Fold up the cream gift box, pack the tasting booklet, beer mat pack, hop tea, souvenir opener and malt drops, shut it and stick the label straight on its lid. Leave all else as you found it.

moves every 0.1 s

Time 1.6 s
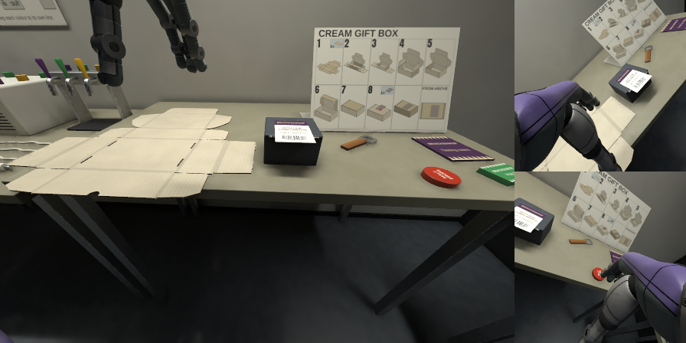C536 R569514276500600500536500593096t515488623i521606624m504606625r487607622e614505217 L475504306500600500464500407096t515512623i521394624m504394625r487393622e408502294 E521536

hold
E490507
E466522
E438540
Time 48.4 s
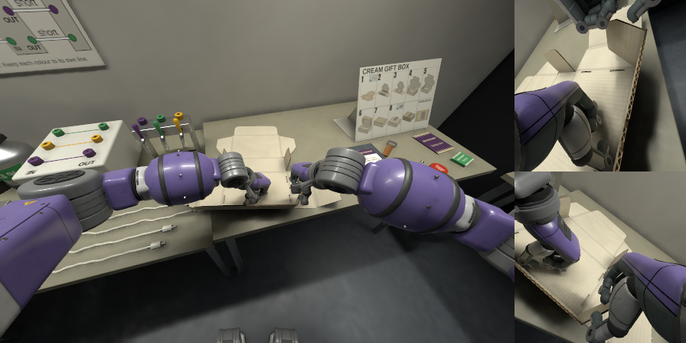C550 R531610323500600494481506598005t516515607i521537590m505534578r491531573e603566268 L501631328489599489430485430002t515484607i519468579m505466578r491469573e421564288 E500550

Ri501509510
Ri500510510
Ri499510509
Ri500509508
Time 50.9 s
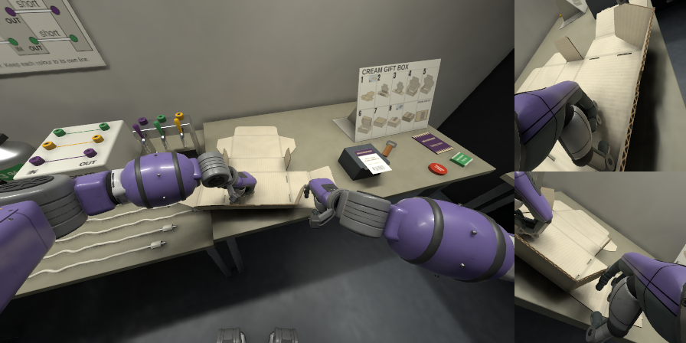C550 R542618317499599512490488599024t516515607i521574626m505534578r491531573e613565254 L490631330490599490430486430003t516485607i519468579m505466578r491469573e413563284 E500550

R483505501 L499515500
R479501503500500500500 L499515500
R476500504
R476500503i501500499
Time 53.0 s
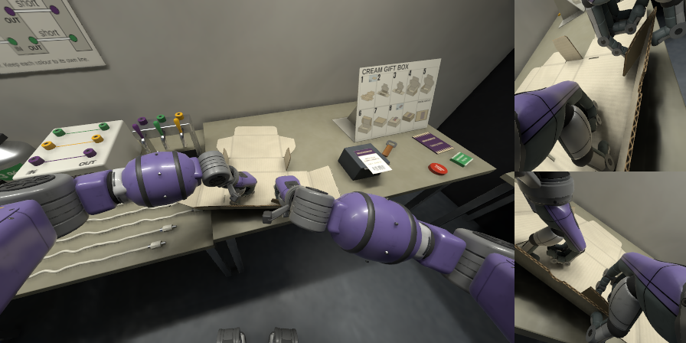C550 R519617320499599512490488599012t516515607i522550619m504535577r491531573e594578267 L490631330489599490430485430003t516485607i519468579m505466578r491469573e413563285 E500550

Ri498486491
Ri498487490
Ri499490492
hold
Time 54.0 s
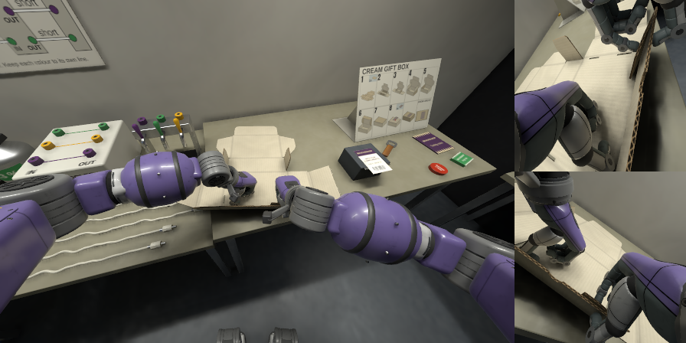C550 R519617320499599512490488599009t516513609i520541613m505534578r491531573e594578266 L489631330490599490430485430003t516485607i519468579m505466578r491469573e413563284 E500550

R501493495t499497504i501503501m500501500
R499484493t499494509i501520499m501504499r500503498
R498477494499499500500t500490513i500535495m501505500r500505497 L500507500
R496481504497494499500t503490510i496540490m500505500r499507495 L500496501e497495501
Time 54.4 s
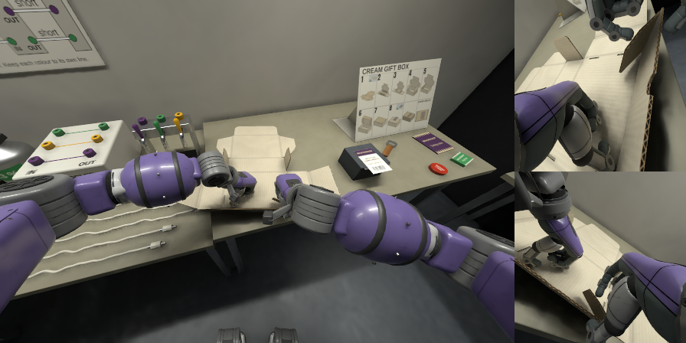C550 R519610317499599512489488599029t515506620i521562612m506538577r491534571e595577267 L489631330490599490430485430003t516485607i519468579m505466578r491469573e413563284 E500550

R495490516494488498500t501496504i495522493m500504499r499504498 L500482502
R494494521493485498500t499501501i496504498m500503498r500503498 L500470504
R494495520493484499500t498503500i498495502m500503498r500502498 L500467503
R494498519495484499500t498504498e500485513 L499469503
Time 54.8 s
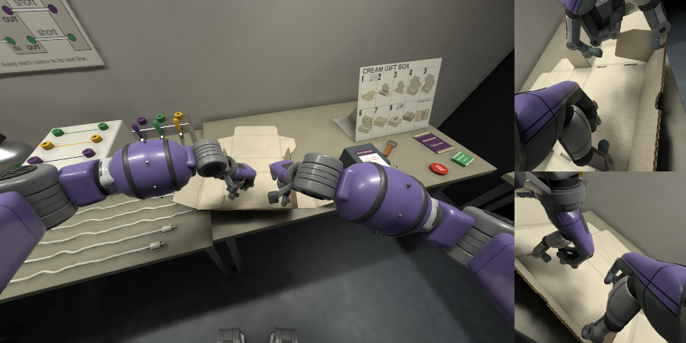C550 R516607324500600502468498595045t515502624i516581607m506543575r490539567e594571273 L489620330490599490430486430003t516484607i519468579m505466578r491469573e411557285 E500550

R494501519497484500500t500504496e499487511 L499470502500499500500
R494505519498484500500t500504494 L496471499501496499500
R493510516499483500500t500504493 L493475494501492499500
R494520508500484500500t500503494 L491480491501490499500
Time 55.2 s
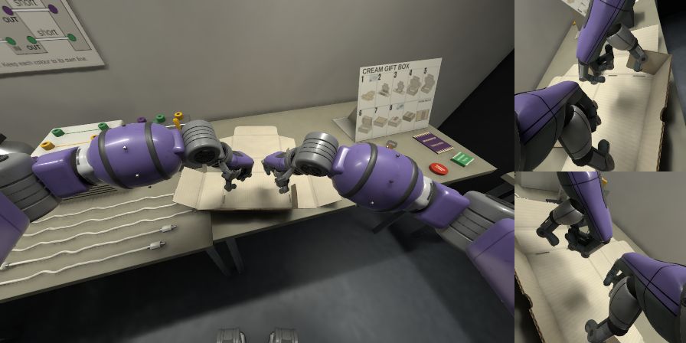C550 R513609331501600498446502584038t515508618i516579608m506544575r490540566e593567278 L488608330492599491435488425003t516484607i519468579m505466578r491469573e407552285 E500550

R495531502501484501500t500504494 L490484490501490499500
R496541497500485501500t500504494 L490486489502489498500
R497543494500487500500t501504495 L490487490502490498500
R499533495500492500500t501503495 L494493494501494499500
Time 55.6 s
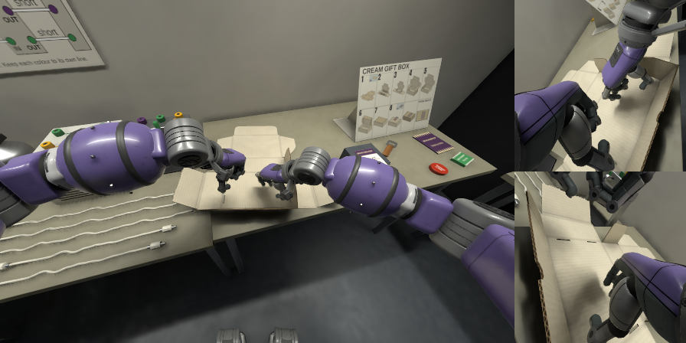C550 R511624331501600499429502570033t515513610i516579608m506544575r490540566e592571276 L483601325496600493447492416003t516484607i519468579m505466578r491469573e402551281 E500550

R500521498t501502497 L498498498
R500513500
R500510499
R501508499
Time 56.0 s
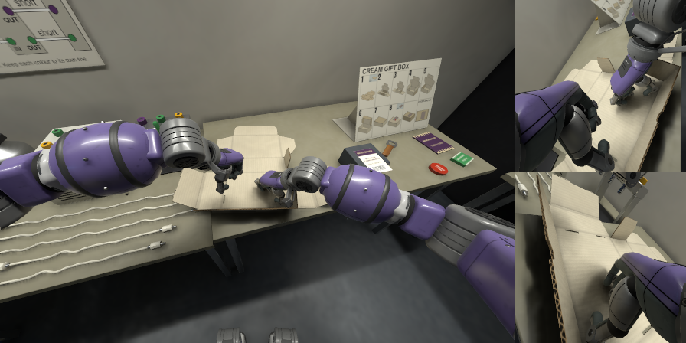C550 R511630331501600499427501568030t516516607i516578607m506544575r490540566e591573275 L483600325496600493449492415003t516484607i519468579m505466578r491469573e401551281 E500550

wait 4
R500508499500500500500
hold
Ri500501501
L499501502
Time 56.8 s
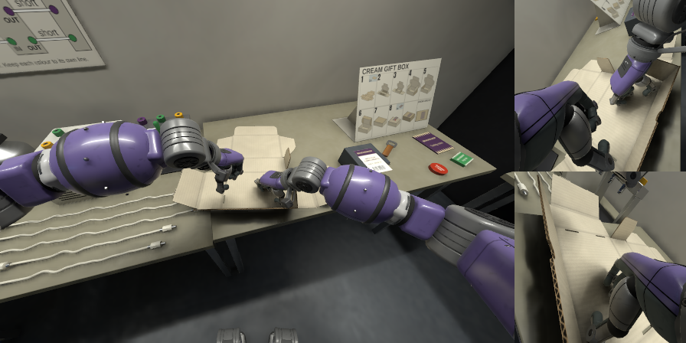C550 R511630331501600500427501568030t516516607i516578607m506544575r490540566e591573275 L483600325496600493448492415003t516484607i519468579m505466578r491469573e401551281 E500550

hold
hold
Ri500501502 L500500501t500500501i500500504
Lt501504508i501493525m500496512
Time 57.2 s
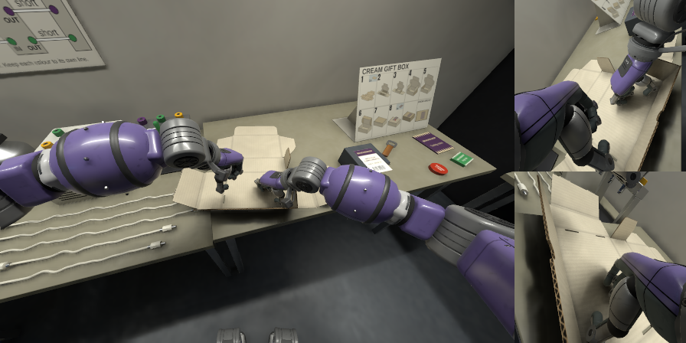C550 R511630331501600500427501568030t516516607i516578607m506544575r490540566e591573275 L483600325496600493449492415003t516485608i519468582m505466579r491469573e401551281 E500550

Lt502513515i502472544m500478535r500497498
Lt502522514i504436538m500451543r500496497
Lt499522507i503442518m501436530r499494496
Li502461500m501452511r499494495
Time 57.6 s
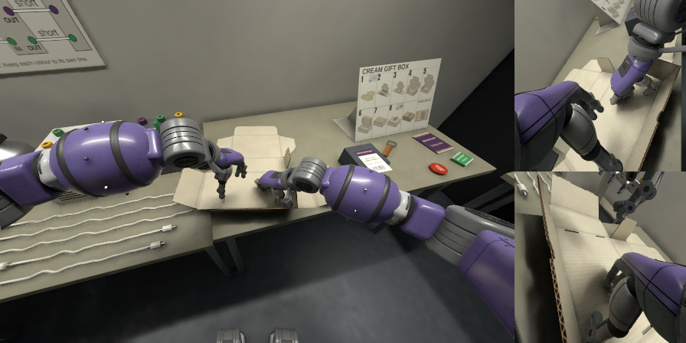C550 R511630331501600500427500568030t516515607i516578607m506544575r490540566e591573275 L483600325496600493448492415087t517509624i523406627m506409626r490463569e401551281 E500550

Lt498506499i501484497m501474500
Ri499502501 Li500492498
Lt499501500m500497500
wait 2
Ri499502502
hold
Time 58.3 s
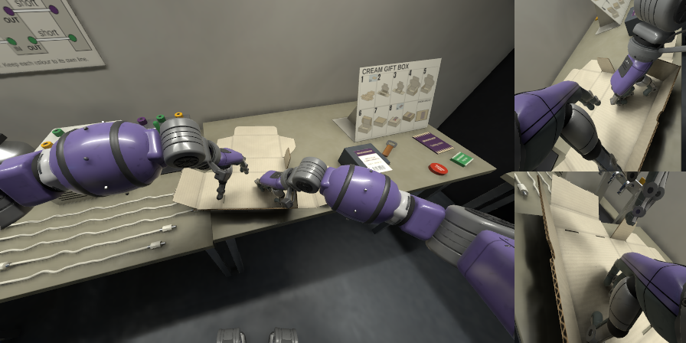C550 R511630331501600500427500568030t516516607i516578607m506544575r490540566e591573275 L483600325496600493448492415096t515512623i523394624m506394625r490460566e401551281 E500550

Ri499503502 L498501499499499501500t500498501i500506501m500502500e499496501
L486502489497497502500t500493501i500511501m500508500e491494493
L473504478494496503500t500489501i500515501m500512500e480492483
L466505472493495503500t500486501i500512500m500512500e476493477
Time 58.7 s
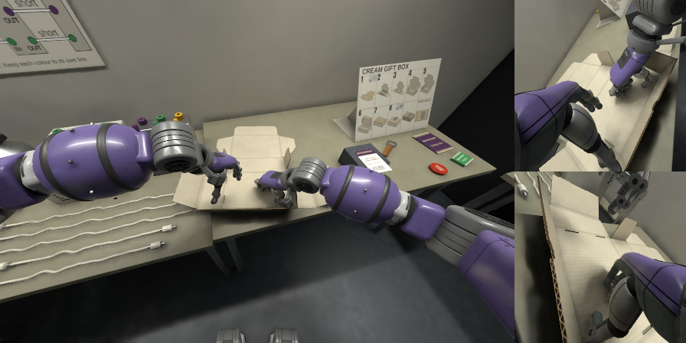C550 R511630331500600500427500568030t516516607i516578607m506544575r490540566e591573275 L477601320494599489452487413088t515507624i523406625m506401625r490460566e397549277 E500550

Re500500501 L465505471493494503500i500512500m500512500
L468505468493493504500i500504500m500512500
L472505465493491504500t500497498i500504500m500505500
L477507464493489502500t500492499m500505500
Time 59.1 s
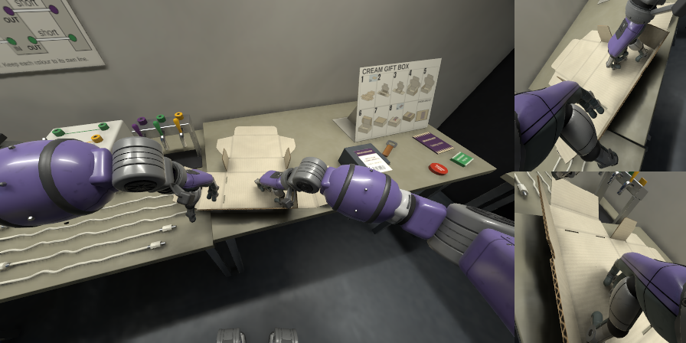C550 R511630331500600500427500568030t516516607i516578607m506544575r490540566e592573275 L463603305491597478463477410065t515495625i523416625m506415625r490460566e387546266 E500550

L480512464495488502500t500492500i500506500m500505499r500499499
Rt501500501 L487523476500487501500t500499500i500501500m500502500r500499500
Ri500504502 L494532490505486499500t500496500i500502500m500502500
R500509499 L499528509510488498500t500499500i500498500m500499500
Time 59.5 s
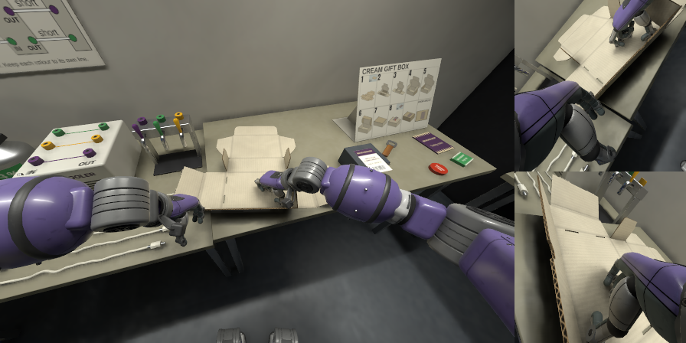C550 R511630331500600500427500568030t516516607i516578607m506544575r490540566e592573275 L457612294496597477481476405055t515489624i523419625m506419625r490459566e383548257 E500550

R500510499 L501516526514491498500
Ri499504501 L504509534516491498500e507512506
L506505536516491498500e510513510
L510501530516495499500e511515510
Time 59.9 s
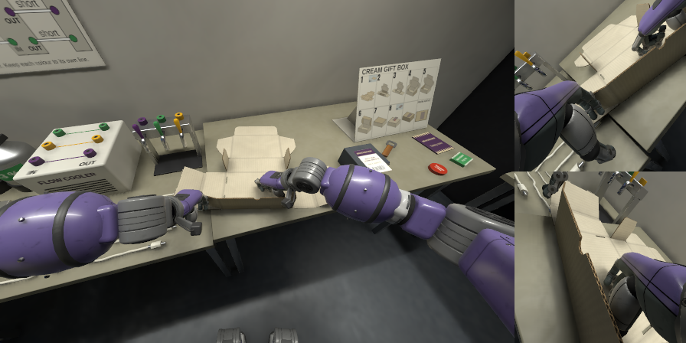C550 R511630331500600500427500568030t516516607i516579607m506544575r490540566e591573275 L459617308500600499495499400054t515488624i523418625m506419625r490459566e387555259 E500550

Ri499503502 L514498521516498499500e511516508
Rt500499501 L518497514514500499500m501498501
L520498510511500500500m501500500
L520499506506500500500i502498500
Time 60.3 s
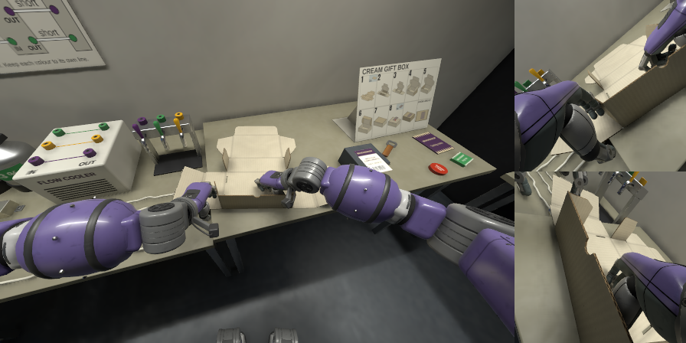C550 R511630331501600500427500568030t516516607i516579607m506544575r490540566e592573275 L466616315501598519497519402054t515488624i522420625m507417625r490459566e392561263 E500550

Rt500499501 L520499504502501500500m500501500
L520498505i502497500
Rt500498500 L519499505
L512499504
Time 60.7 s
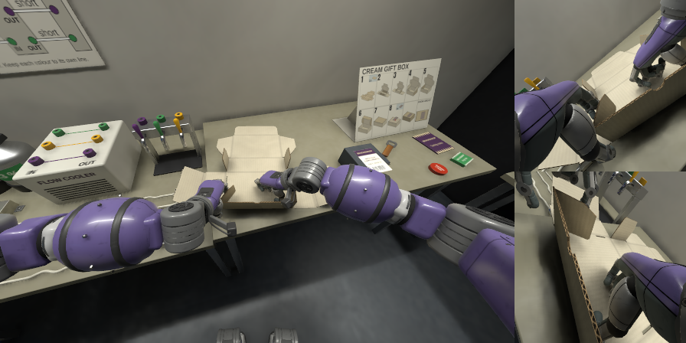C550 R511630331501600500427500568030t516516607i516578607m506544575r490540566e591573275 L474615317501598521497521402055t515488624i524417625m507418625r490459566e398566268 E500550

hold
hold
hold
Li500501500
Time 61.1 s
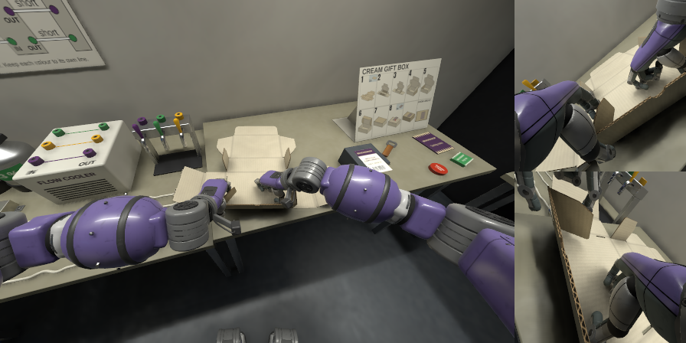C550 R511630331501600500427500568030t516516607i516578607m506544575r490540566e591573275 L475615317501598521497521402055t515488624i524417625m507418625r490459566e399567269 E500550

L501501501t500498500i500500499m500502500
L507502501500499500500t500495500i499500500m500505500e507502507
L513502501500498500500m500505500
Rt501498501 L514501501t500496500m500505500
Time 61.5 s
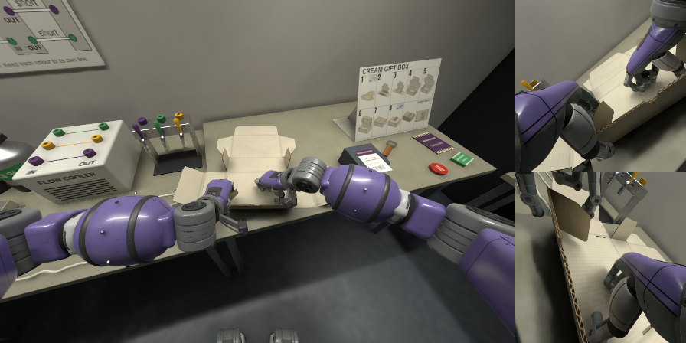C550 R511630331501600500427500568030t516516607i516578607m506544575r490540566e591573275 L479615317501598521498521402049t515484624i523417625m507423625r490459566e402568271 E500550

L512500500t500496500m500505500
L507500500t500496500m500505500
L503500500t500496500m500505500
Ri499504502 Lt500496500m500505500
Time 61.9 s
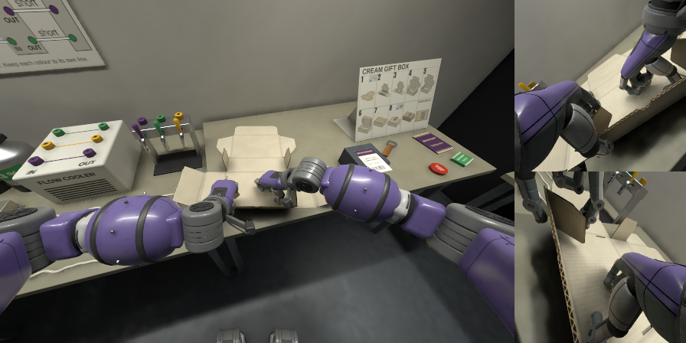C550 R511630331501600500427500568031t516515607i516578607m506544575r490540566e591573275 L481615317501598521498521402041t515479624i523417625m507429625r490459566e405570273 E500550

Lt500496500m500505500
L500501501t500496500m500506500
Lt499496500m500500499
Lt500498499i500502500m500502499
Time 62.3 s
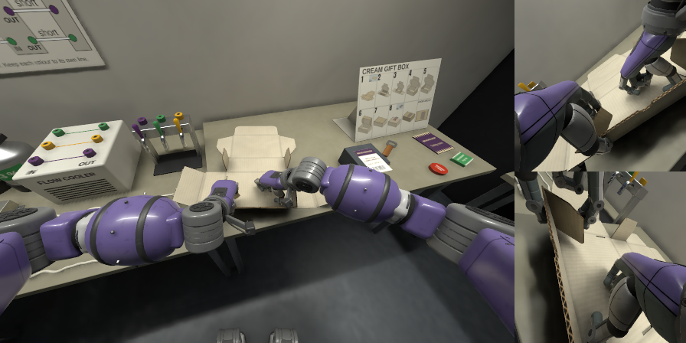C550 R511630331501600500427500568031t516515607i516578607m506544575r490540566e591573275 L482615317501598521498521402037t515476625i523417625m507432625r490459566e405570273 E500550

Lt500495499i500503500m500502499r500500497
Lm500504499
Li500502500r500500497
Lt500495499i500502500m499504499r500500497
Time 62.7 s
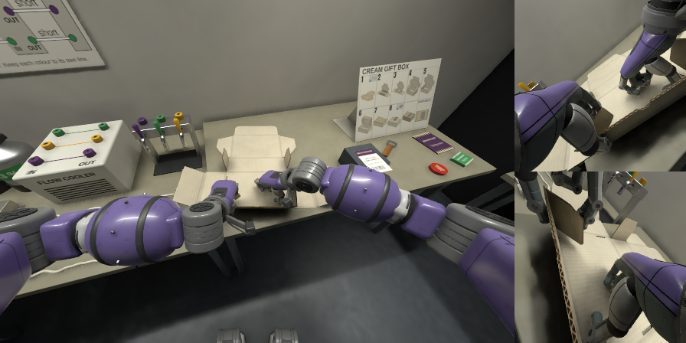C550 R511630331501600500427500568031t516515607i516578607m506544575r490540566e591573275 L482615317501598521498521402033t515474624i523420625m507434625r490459563e405570273 E500550

Rt501499500 Li500502500m499504499
Lt500495499i500502500r500500497
Lt501495499m500504499r500499497
Lt501495499i500502499
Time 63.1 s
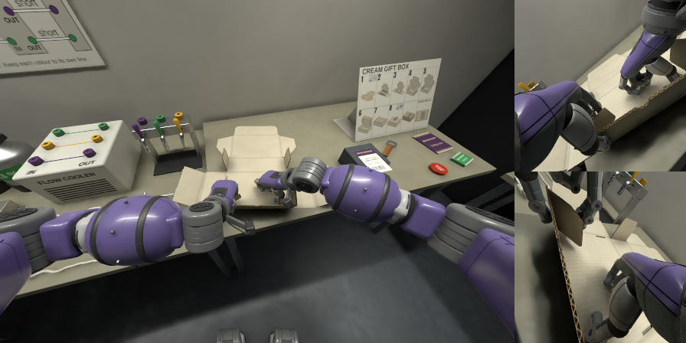C550 R511630331500600500427500568031t516516607i516578607m506544575r490540566e591573275 L481615317501598521498521402028t515472624i523422625m506436625r490459559e405570273 E500550

Lt500495499r500499498
Li500501500
Lr500499499
Lm500503499
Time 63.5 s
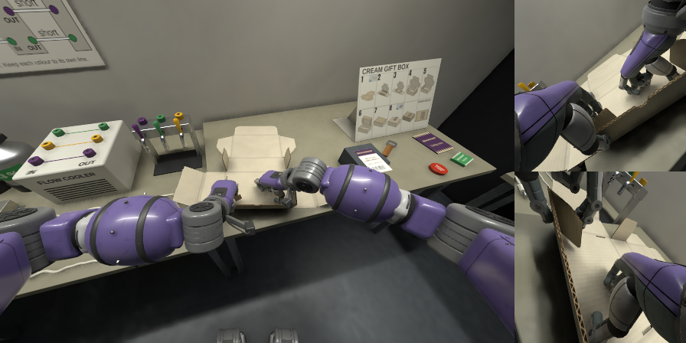C550 R511630331500600500427500568031t516516607i516578607m506544575r490540566e591573275 L481615317501598521498521402026t515471623i523424625m506437624r490457557e405570273 E500550

Lt500496499i500501500
Lt501491498i500503500m500505499
Lt501490498i500504500r500500499
Lm500505499
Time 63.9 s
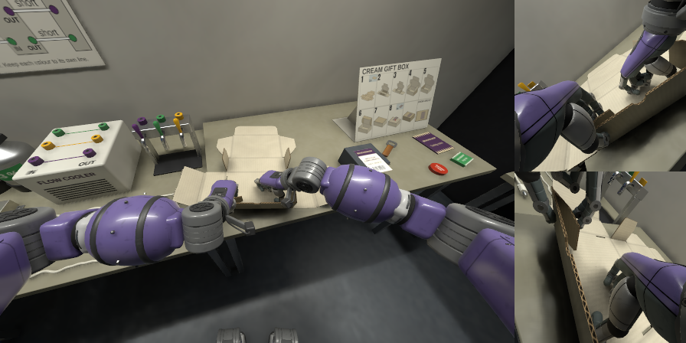C550 R511630331500600500427500568031t516516607i516578607m506544575r490540566e591573275 L481615317501598521498521402018t516466623i523427625m506439624r490457556e405570273 E500550

Lt500495499m500505499
Li500502500m500505499
hold
Lt500495499m500504499
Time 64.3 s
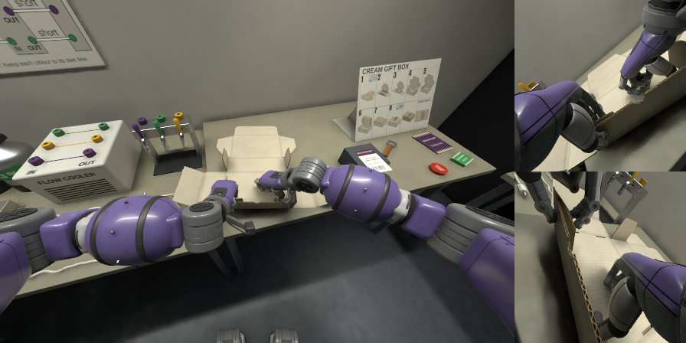C550 R511630331500600500427500568031t516516607i516578607m506544575r490540566e591573275 L482615317501598521498521402015t515465623i523429625m506442624r490457556e405570273 E500550

Lt500494499i500502499
hold
Ri499504503 Lm500504499
Lt501495499i500501500
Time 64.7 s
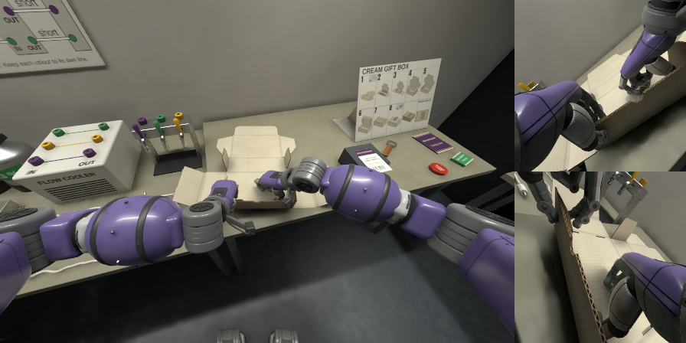C550 R511630331500600500427500568031t516515607i516578608m506544575r490540566e591573275 L482615317501598521498521402011t515463623i523431624m507444625r490457556e405570273 E500550

hold
Lt501496499
Lt500499500m500501500
Ri499504502 Lt500501500i500499500m500499500
Lt500502500i500498500m500498500
Li500499500
Li500501500
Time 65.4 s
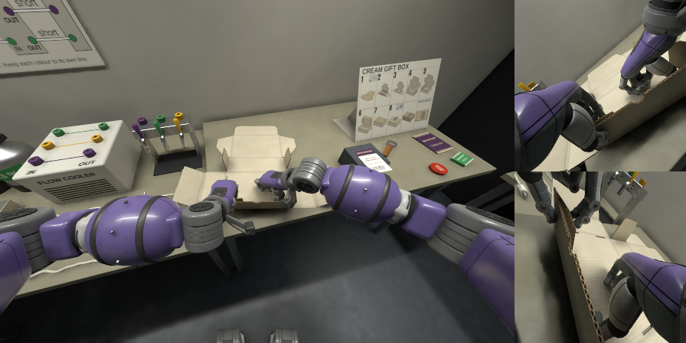C550 R511630331500600500427500568031t516515607i516578608m506544575r490540566e591573275 L481615317501598521498521402015t515466623i523430624m507441625r490457556e405570273 E500550

L500500501i500503500
Ri499505502 L500495500i500504500
L500488499t500498499i500504499m500501499
L500476499i500504500
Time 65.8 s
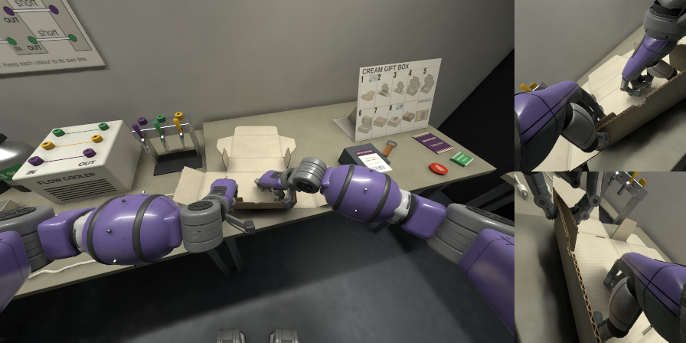C550 R511630331500600500427500568031t516516607i516578608m506544575r490540566e591573275 L482613316501598521498521402015t515467624i523434624m507441625r490457556e405569273 E500550

L500469500499501500500i500504500m500502499e498486509
L499478505499508501500t500496499
L497491510498515503500t500502500i500501500m500497500r500501503
L496496513498517503500t500505501i500498501m500493501r500501505
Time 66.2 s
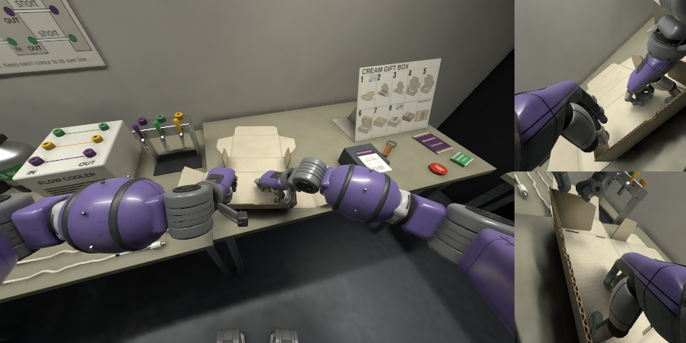C550 R511630331500600500427500568031t516516607i516578608m506544575r490540566e591573275 L481603318501598520486520403010t515464623i523438624m507442624r490458557e401562275 E500550

R501508499 L496497513498517502500t500506502i501497501r500501505
R500499499499502499500 L496497513498518502500m500496501r500501505
R499490500499504499500t502498501 L496497513498518502500t500503500r500501505
R496488502499506500500t500500501i500503501 L496496512498518502500t500502500
